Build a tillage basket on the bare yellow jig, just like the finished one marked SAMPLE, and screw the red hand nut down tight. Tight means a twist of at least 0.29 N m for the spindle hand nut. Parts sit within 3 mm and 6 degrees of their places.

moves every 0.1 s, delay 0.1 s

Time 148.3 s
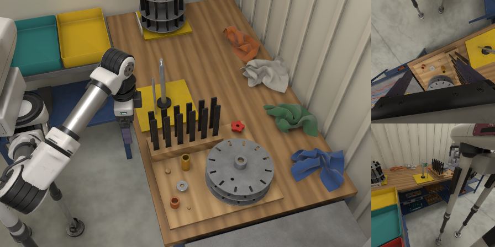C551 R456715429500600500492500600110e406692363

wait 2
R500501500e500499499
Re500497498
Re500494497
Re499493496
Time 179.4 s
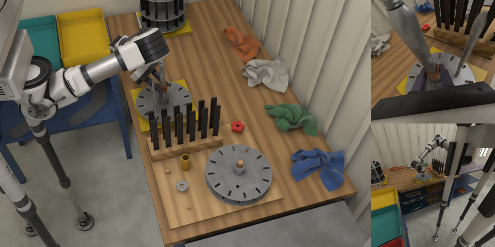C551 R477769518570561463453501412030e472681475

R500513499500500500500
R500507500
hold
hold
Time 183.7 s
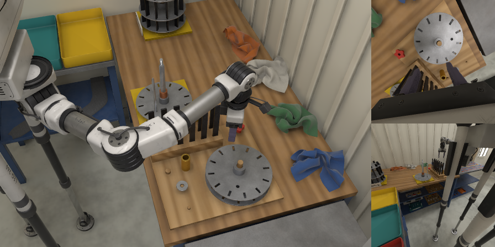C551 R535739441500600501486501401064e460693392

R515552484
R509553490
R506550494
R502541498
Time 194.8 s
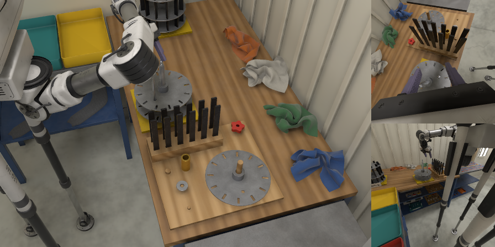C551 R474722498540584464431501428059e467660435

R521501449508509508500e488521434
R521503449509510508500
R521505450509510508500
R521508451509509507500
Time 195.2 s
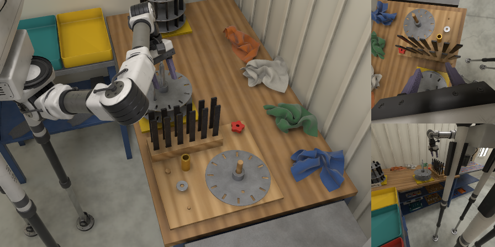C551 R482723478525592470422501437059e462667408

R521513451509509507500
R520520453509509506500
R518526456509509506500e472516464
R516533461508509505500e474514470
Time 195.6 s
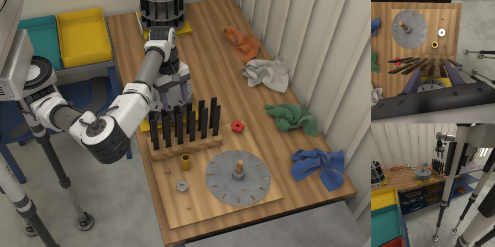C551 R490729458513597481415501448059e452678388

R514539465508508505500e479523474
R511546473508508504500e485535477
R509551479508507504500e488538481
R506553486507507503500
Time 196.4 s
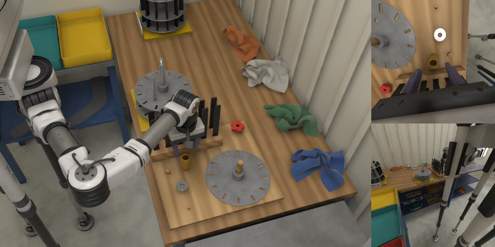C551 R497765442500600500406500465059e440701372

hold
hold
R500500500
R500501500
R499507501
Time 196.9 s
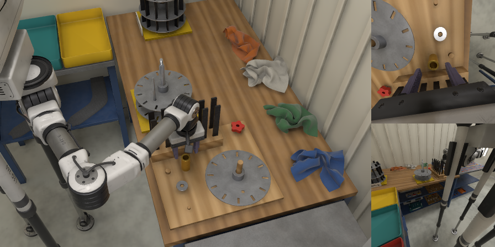C551 R497767442500600501406500466059e440703372

R499513501
R499517501
R500517500
R500515500
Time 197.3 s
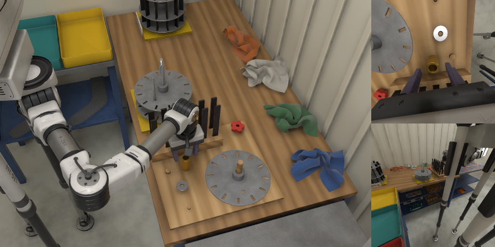C551 R497772442500600501406500466059e440705372

R500513500
R500507500
R500503500
hold
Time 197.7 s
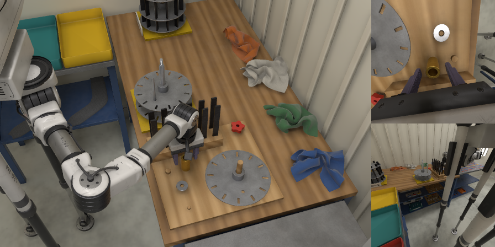C551 R497777442500600501406500466059e440708372

hold
R500500500500500500460
R500500500500500500460
R500500500500500500460
R500500500500500500460
R500500500500500500460
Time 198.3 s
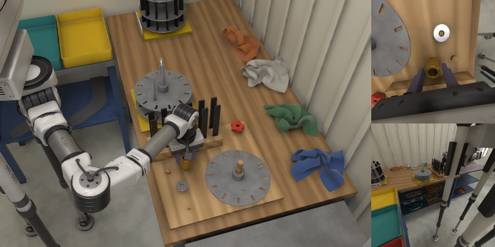C551 R497777442500600501406500466042e440708372

R500500500500500500468
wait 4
R500490500
R500478500
R500464501500499500500
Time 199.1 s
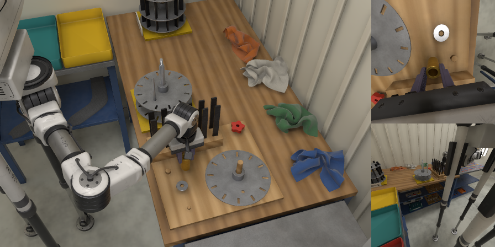C551 R497775442500600501406500466031e440707372

R499455501500498500500
R499446503500497500500
R499442505500497500500e501475503
R498441509500496500500
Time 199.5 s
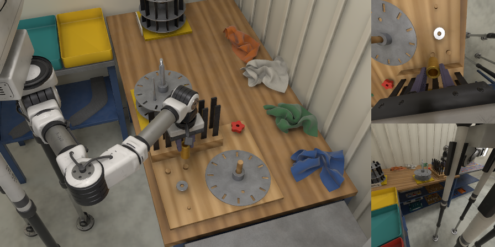C551 R497756443500600501407500463031e439698372

R497442512500496500500
R495443516500496500500
R494445521500496500500
R492449528500495500500
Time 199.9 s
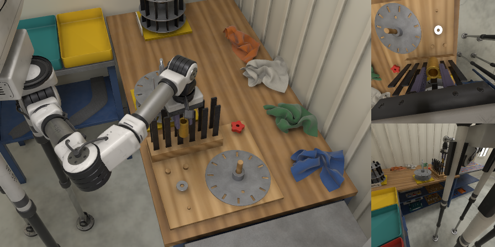C551 R495732448500600501409501458031e441687375

R491453534500495500500
R488461542500495500500e520477527
R486469548500495500500e522480530
R485480553500495500500e524483534
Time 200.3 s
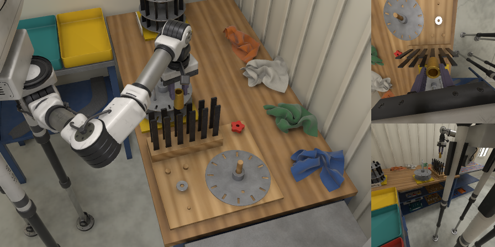C551 R491715463500600501412500452031e447676384

R484489555500495500500
R483496557500495500500
R483500557500496500500
R484502557501496500500
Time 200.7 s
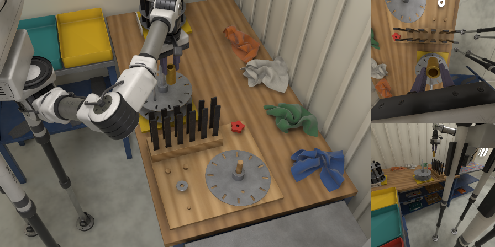C551 R484711485500600500416500446031e457669399

R483504557501496500500e521494545
R483506556501496500500e525506548
R484508554500497499500e525513549
R488510543500497500500e518512539
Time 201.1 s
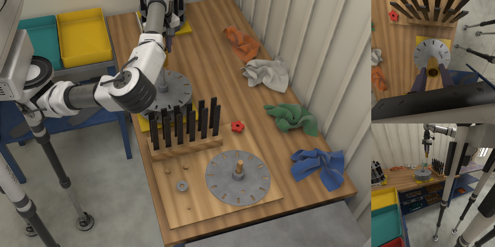C551 R478712506500600501419500442031e466667417

R491511529e510506526
R496507513
R498502504
hold
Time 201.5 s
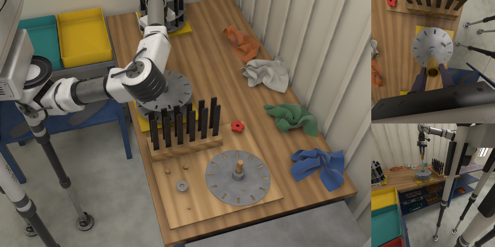C551 R474716519500600500420500440031e471670430

R500499500
R501500500
R501504500
R501508500
R501512499
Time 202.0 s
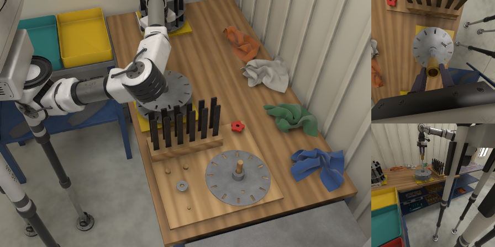C551 R475718519500600500420500440031e471671430

R500515499
R500519500
R500521500
R500523500
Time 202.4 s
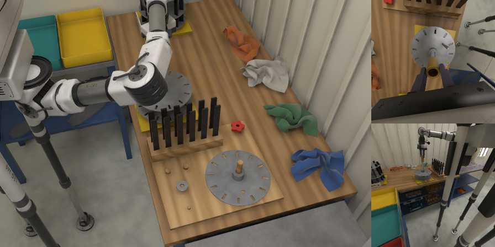C551 R475723519500600500420500440031e472673429

R499525500
R500525500
R500525500e504514499
R500525499e504515499
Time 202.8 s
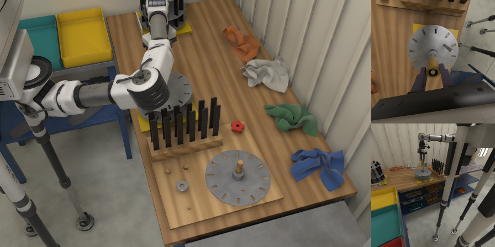C551 R475735519500600500420500440031e474677429

R499525500
R499524500
R499522500
R499517500
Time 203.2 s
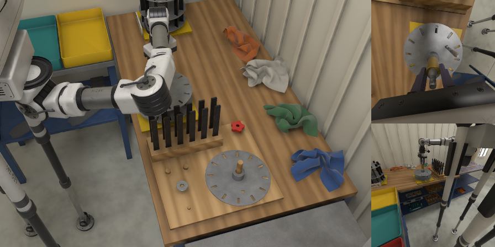C551 R475745519500600501420500440031e475683429

R499511500
R499505500
hold
R500503500500500500500
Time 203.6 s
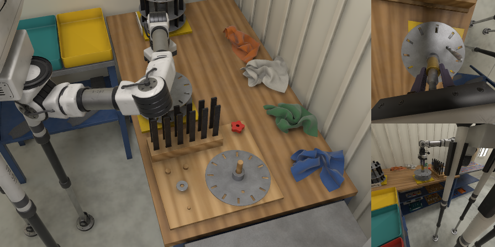C551 R475749519500600501420500440031e476685429

hold
R499504500500500500516
hold
hold
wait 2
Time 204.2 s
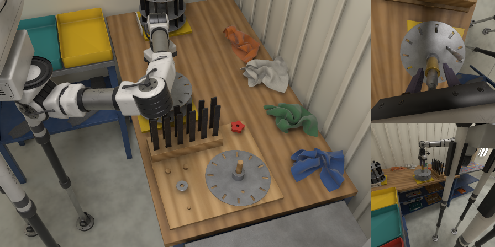C551 R475750519500600501420500440047e476685429

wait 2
R501488500500500500517
R502476498
R509472488
R518476477
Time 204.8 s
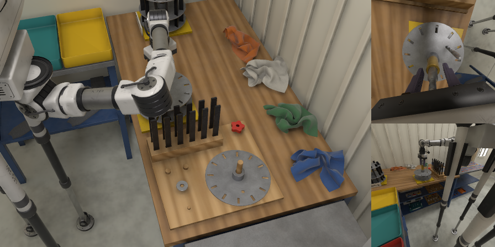C551 R475745519500600501420500440047e475683428

R527482466
R532487459e489502465
R535492455
R536494455
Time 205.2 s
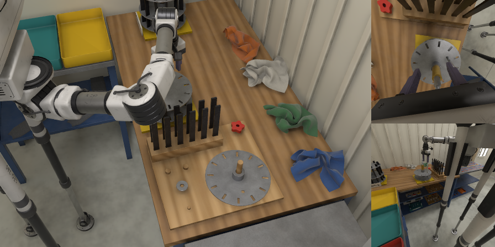C551 R484737506500600501420500440064e471681417

R535496455
R535496455
R536497454
R536498454499498500500
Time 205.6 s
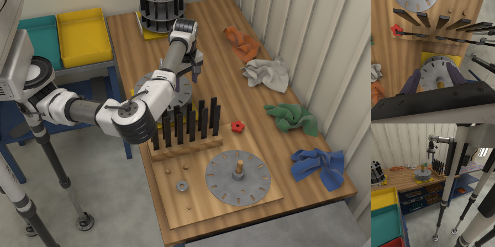C551 R499735488500600501420501440064e466682404

R536499455499492500500
R535500455500485500500e492513483
R535503455500480499500
R535508455500478499500
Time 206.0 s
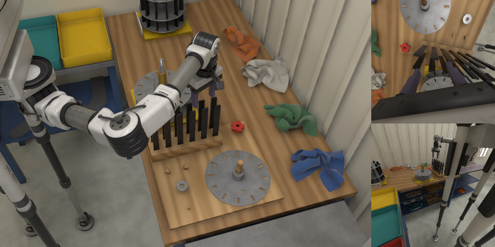C551 R513734469499600501427500432064e462685396

R535512456499476500500
R534517457499474500500
R532523459500473499500
R530530462500473499500
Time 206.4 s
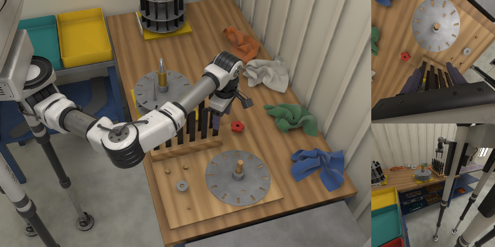C551 R528739451499600501454500411064e460691393

R526538467500473499500
R522544473500473500500
R517550479500475499500
R513552485500477499500
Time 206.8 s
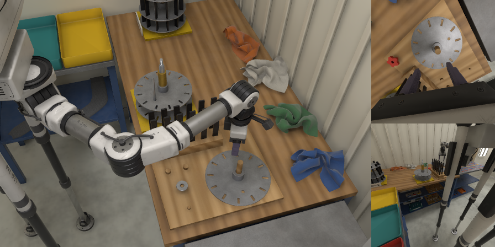C551 R538753437499600501490501401064e461699392

R508552491500480499500
R505549495499484499500
R502540498499491499500
R500531500
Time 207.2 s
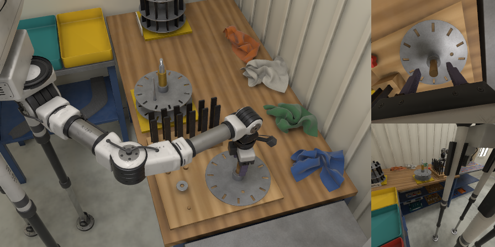C551 R542772433500600501516501401064e462710393

R500524501500499500500
R500520501
R500512500
hold
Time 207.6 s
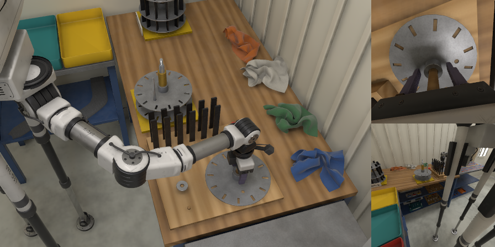C551 R542784433500600501521501402064e462715394

hold
hold
R500500500500500500460
R500500500500500500460
R500500500500500500460
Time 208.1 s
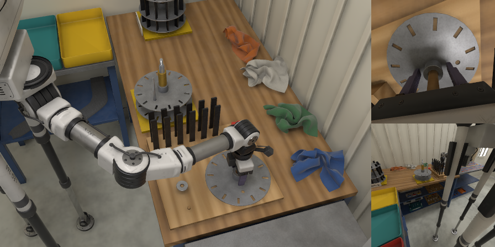C551 R542786433500600501521501402064e462715394

R500500500500500500460
R500500500500500500460
R500500500500500500490
R500500500500500500490
R500500500500500500490
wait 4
R500490500
R500481500
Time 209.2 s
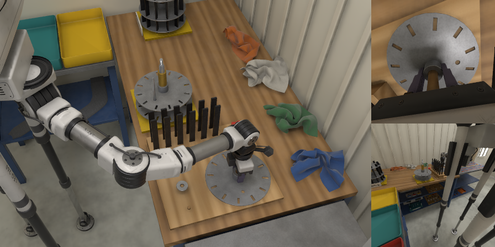C551 R542786432500600501521501402040e462715394

R501470500
R500464501
R500459500
R500462501
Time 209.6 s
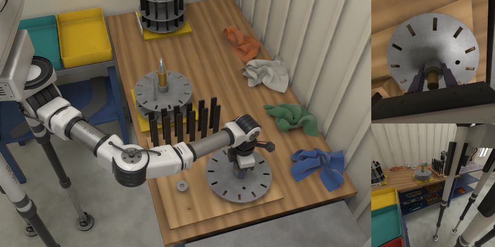C551 R542778432500600500521501402040e462711393

R501464500
R500467500
R500465500500501499500
R499464501e500489500
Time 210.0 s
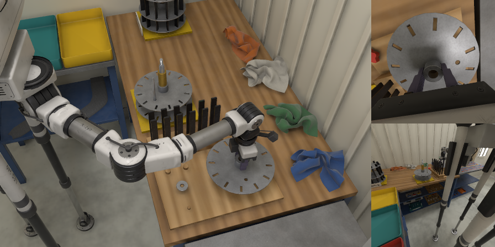C551 R543766433499600501521501402040e462705393

R497455503501503500500e499485500
R495447505501505500500e499478501
R492440510500507499500e498470502
R487442515500507500500e497470503
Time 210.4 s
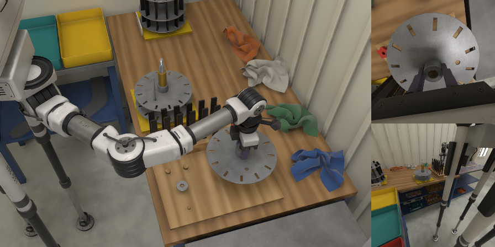C551 R542750434500600501517501401040e461698392

R482446523500508500500e498473504
R478451528500508500500e497475504
R473459534500508500500e497478504
R470465537500509500500e497480504
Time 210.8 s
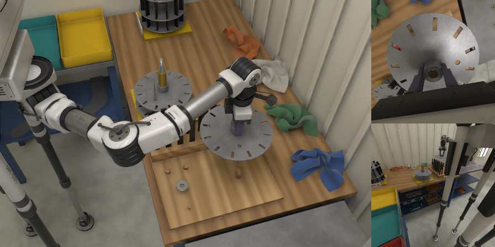C551 R535730442500600501506501400040e460688394

R467473541500509500500e498482505
R466479544500509500500e500485507
R465485545500509500500e502487509
R464489546500509500500e503489510
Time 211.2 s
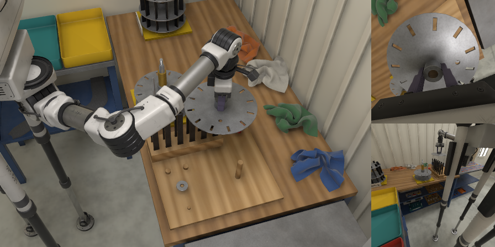C551 R523720458500600501492501400040e460681396

R464493545500510500500e504489512
R463496546500510500500e506490515
R464498545501509500500e507490517
R464499546501508500500e508490520
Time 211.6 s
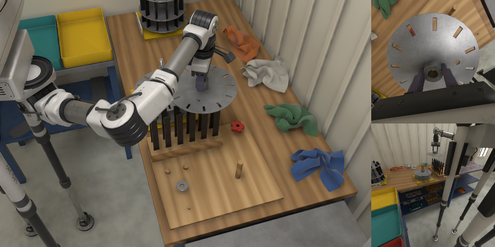C551 R508718476500600500477500403040e462677401

R464499545500509500500e508489522
R463500546500509500500e509488527
R464500545500508500500e509489529
R464501545501507500500e511493531
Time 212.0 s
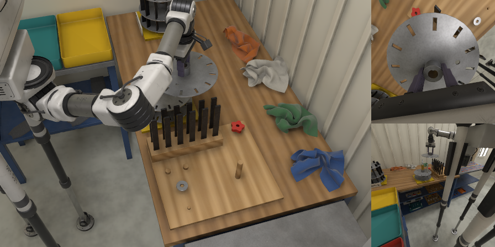C551 R496719492500600500466500406040e465673410

R464502545501506500500e516506534
R465503543500505500500e516508536
R473506533500504501500e510504530
R482506522500503500500
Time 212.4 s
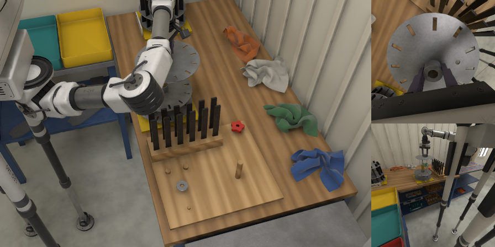C551 R479722513500600500456501410040e471674423

R491502510
hold
hold
hold
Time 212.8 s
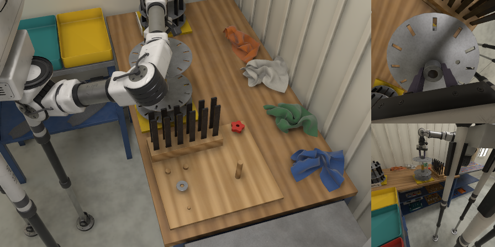C551 R475725519500600500453500412040e472673429

hold
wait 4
R499499500
R498503500
R498507500
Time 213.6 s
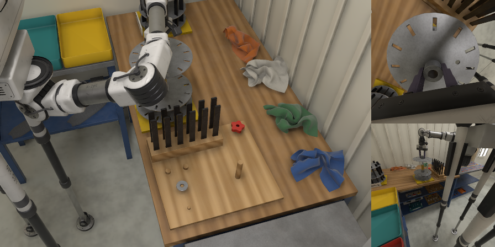C551 R475725519500600500453500412040e472673429

R499508500
R499510500
R499512500
R499513499
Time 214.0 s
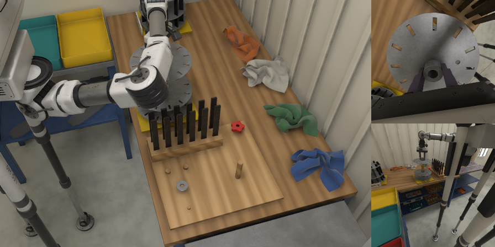C551 R474731519500600500453500412040e473676429

R500512499
R499512499
R498512499500500501500
R498509499
